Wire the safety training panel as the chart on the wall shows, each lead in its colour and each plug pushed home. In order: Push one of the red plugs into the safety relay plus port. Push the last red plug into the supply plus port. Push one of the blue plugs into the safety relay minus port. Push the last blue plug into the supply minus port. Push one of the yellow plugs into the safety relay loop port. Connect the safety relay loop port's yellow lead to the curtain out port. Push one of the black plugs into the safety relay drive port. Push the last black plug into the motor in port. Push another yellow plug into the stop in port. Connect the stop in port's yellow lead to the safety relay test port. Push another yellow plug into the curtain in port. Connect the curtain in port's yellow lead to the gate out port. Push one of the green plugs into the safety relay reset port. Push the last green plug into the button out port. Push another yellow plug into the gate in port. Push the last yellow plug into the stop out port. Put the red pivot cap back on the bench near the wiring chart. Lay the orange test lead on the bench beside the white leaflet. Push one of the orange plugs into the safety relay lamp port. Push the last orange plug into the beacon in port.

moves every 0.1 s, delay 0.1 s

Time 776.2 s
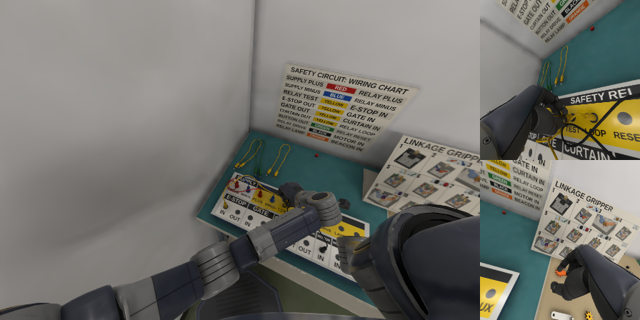C552 R643640290479597515557500582012t515528625i515566626m506544574r490540566l479539560e576627271 L546657323483599500508502400000t515461624i524447626m506447625r490460561l479460555e485616262 E489552

L495516497499499500500t501494498i499504499m500503499r500499498l500500498
L495518497
L495516497
Lr500499501l500500501
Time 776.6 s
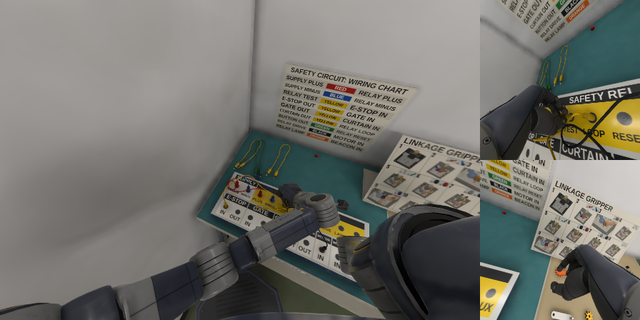C552 R643640290479597515557500582012t515528625i515566626m506544574r490540566l479539560e576628271 L546659323484599501509503400000t515461624i524447626m505447625r490459559l479460553e485617262 E489552

L495515497
hold
hold
L497506498t501495499i498503499m500502500r500500501l500500501
L499500498t501502500i500497500m501496501r500500502l500500502
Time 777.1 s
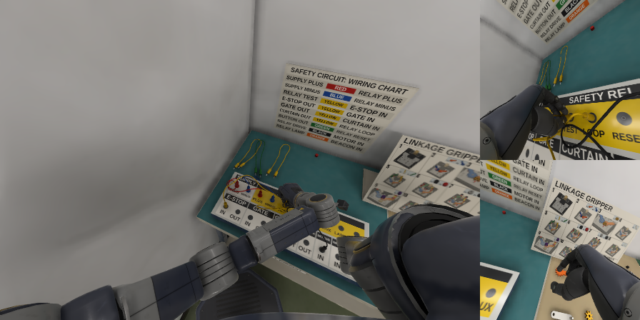C552 R643640290479597515557500582012t515528625i515566626m506544574r490540566l479539560e576628271 L546659323484599501509502400000t515461624i525447626m505447625r490458560l478460554e485617263 E489552

L500498499t500509500i500489500m501490500r499499503
L499498499t500504501i500495500m501495500r499499503l500500502
L499495499t500511501i499489499m500489500r500500502
L499491498t500504500i499497499m500496500r500500502l500500502
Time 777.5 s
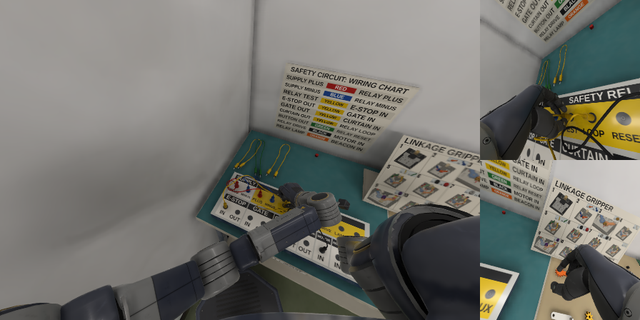C552 R643640290479597514557500582012t515528625i515566626m506544574r490540566l479539560e576627270 L546658322483599499509501400012t515466624i524439626m506439625r490458563l478460556e485616262 E489552

L499487499t500511500i499489500m500489500r500501501
L499485499t500503500i500498500m500498500r500501501
L499480499t500510500i500491500m500491500r500501501l501500501
R496500500 L500475499t500508500i500493500m500493500
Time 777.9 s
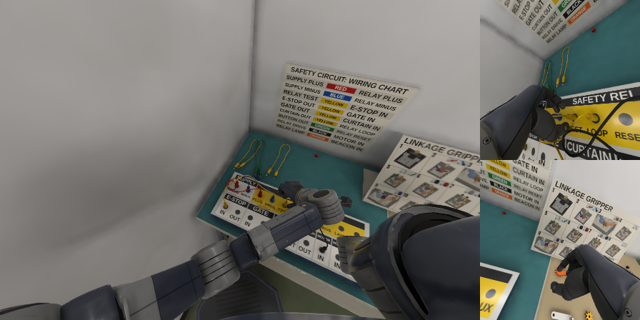C552 R643640290479597515557500582012t515528625i515566626m506544574r490540566l479539560e576627271 L546654322483599500509501400029t515475624i523431625m506431625r490459565l478460558e485616263 E489552

R482499506 L500471499r500501501l501501501
R468498514 L499470499
R459498518 L498469499
R454498519 L497471499500500499500t501494500i500504500m500504500
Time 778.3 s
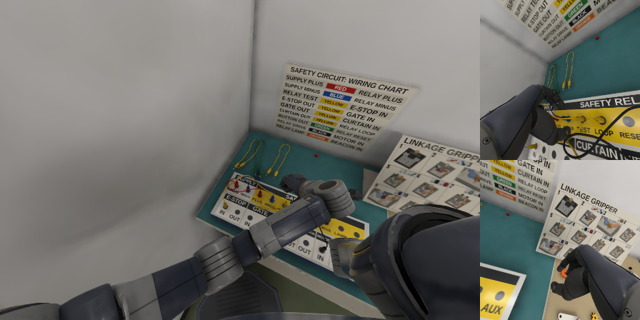C552 R633639295479597514557500582012t515528625i515566626m506544574r490540566l479539560e565631268 L545640322483599500509501400043t514482624i523424625m506424625r490460566l479461559e488613265 E489552

R453499520 L487483498501499493500i500505500m500505500
R454499520 L475494498501497487500i500505500m500505500e478522490
R455498519 L461500498501496486500t500496500i500505500m500505500
R457499518 L452500499502496487500t500496500i500505500m500505500
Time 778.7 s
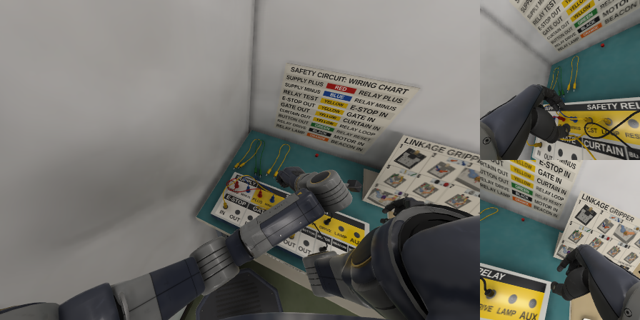C552 R613639304479597514557500582012t515528625i515566626m506544574r490540566l479539560e549635257 L539634322497600500512501401032t515476624i523429625m506429625r490460566l479461559e479620261 E489552

R462501516 L451501499502497488500t500498500i500502500m500501500
R469502513 L455502499501497489500t500493498i500504499m500503499r500500498l500500499
R483502507 L463504499501497488500t500498500i500502500m500501500r501500500l500500501
R495501501 L473504498502497487500t500495499i500503499m500504499r500500499l500500499
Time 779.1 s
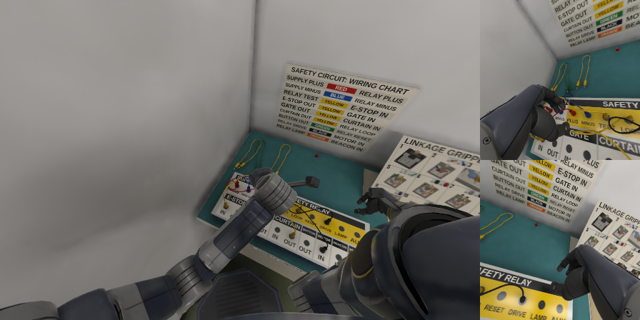C552 R599639311479597514557500582012t515528625i515566626m506544574r490540566l479539560e544635248 L521634322513599503517500401025t515473624i523433625m506432625r490460566l479461559e467628255 E489552

L486502499501497492500t500503501i500499501m500499501r500500501l500500501
L495500499i500499500m500500501
L500500499500500500500t500503501
L500500499
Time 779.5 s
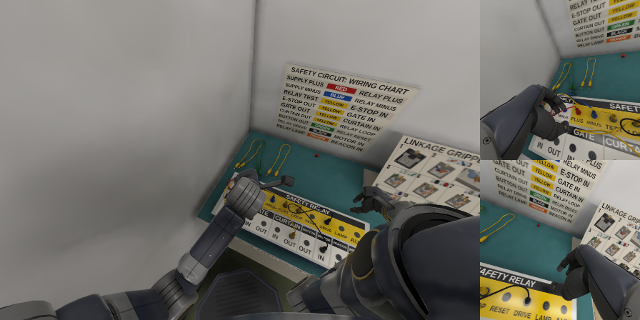C552 R598640311479597515557500582012t515528625i515566626m506544574r490540566l479539560e543635247 L514635322525597505520499402024t515472624i523434625m506433626r490460566l478461560e460632249 E489552

Li500499500
Lt500504501i500494502m500504497
Lt500516502i498481503m499516485
Lt500525501i497470501m499523466
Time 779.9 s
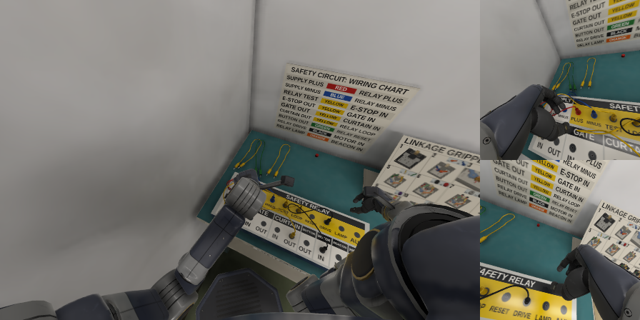C552 R598640311479597515557500582012t515528625i515566626m506544574r490540566l479539560e543635247 L514635322525597505520500402027t515475625i524430627m506436624r490460566l478461560e460632249 E489552

Lt500533497i496470497m500517457
Li495481496
Lt500514497i494491497m501501486
Lt500506499i496494498m500500495
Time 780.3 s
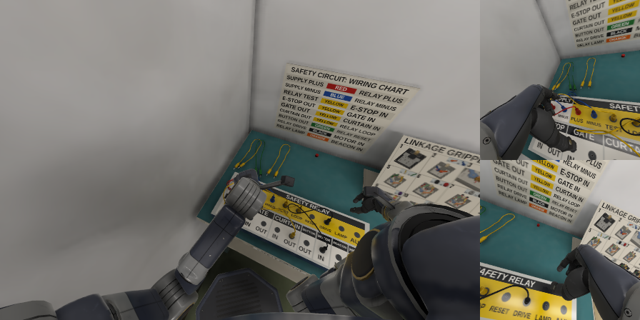C552 R598640311479597515557500582012t515528625i515566626m506544574r490540566l479539560e543635247 L514635322525597505520500402066t515508624i518399625m506457579r490460566l478461560e460632249 E489552

Lm500499496
hold
Rt500496500i500505501m500500503
Rt500485502i500517502m499502518
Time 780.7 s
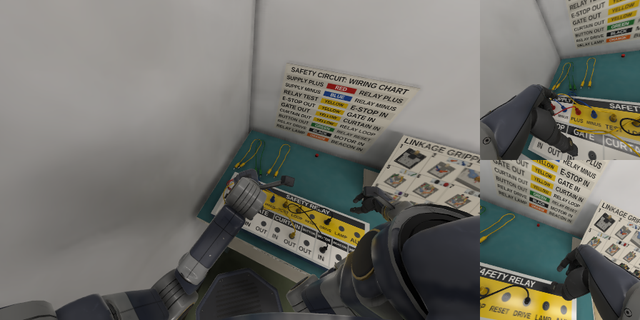C552 R598640311479597515557500582013t515528625i515567626m506544574r490540566l479539560e543635247 L514635322525597505520500402071t515512623i515396624m506456575r490460566l478461560e460632249 E489552

Rt500472501i502528501m498521541
Rt500467498i506530498m497553545
Rt501475496i506522496m500553530
Ri506511497m502541509
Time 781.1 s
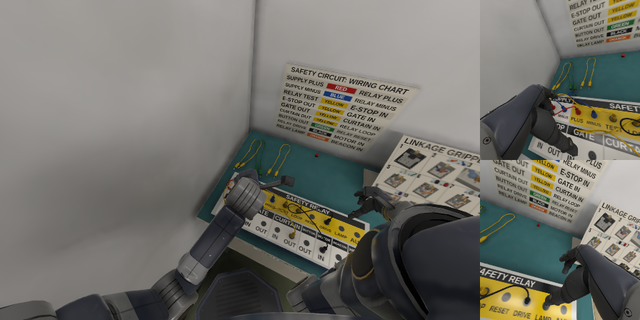C552 R598640311479597515557500582086t515493625i520601626m504588625r490540566l479539560e543635247 L514635322525597505520500402071t515512623i515396624m506456574r490460566l478461560e460632249 E489552

Rm503519500
hold
hold
B500500496
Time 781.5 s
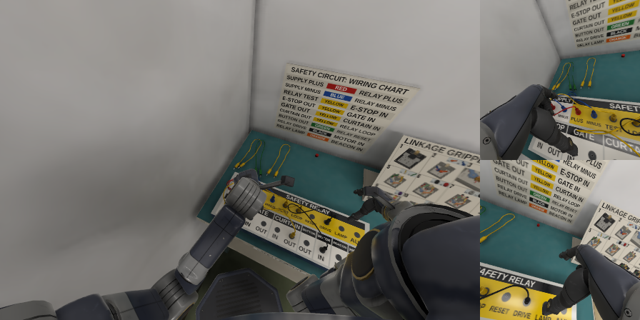C552 R598640311479597515557500582096t516488623i523602625m507606625r490540566l479539560e543635247 L514635322525597505520500402071t515512623i515396624m506456574r490460566l478461560e460632249 E489552

B500500486
B500500474
B500500464
B499500454
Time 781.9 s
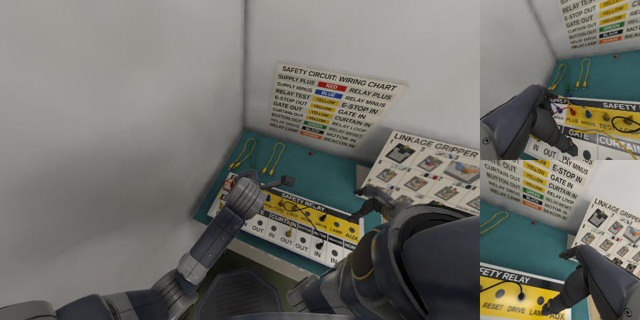C552 R598640311479597515557500582096t516488623i523602625m507607625r490540566l479539560e543635247 L514635322525597505520500402071t515512623i515396624m506456574r490460566l478461560e460632249 E489552

B499499445
B500499438
B500500432
B499500428
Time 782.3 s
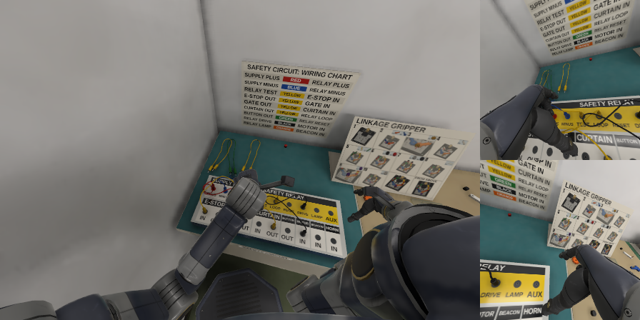C552 R598640311479597515557500582096t516488623i523602625m507607625r490540566l479539560e542635248 L514635322525597505520500402071t515512623i515396624m506456574r490460566l478461560e459632248 E489552

B499499425
B499499424
B499500425
B499500428
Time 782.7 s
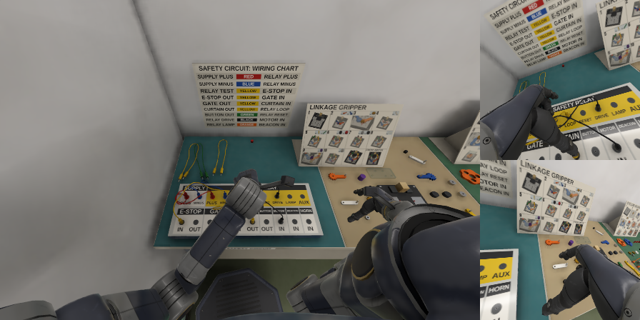C552 R598640311479597515557500582096t516488623i523602625m507607625r490540566l479539560e542635248 L514635322525597505520500402071t515512623i515396624m506456574r490460566l478461560e459632248 E489552

B500500432
B500500438
B499500446
B499499455
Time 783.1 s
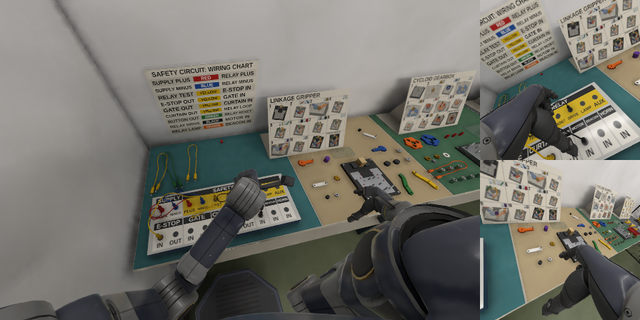C552 R598640311479597515557500582096t516488623i523602625m507607625r490540566l479539560e543635247 L514635322525597505520499402071t515512623i515396624m506456574r490460566l478461560e460632249 E489552

B500499464
B500500475
B500500487
hold
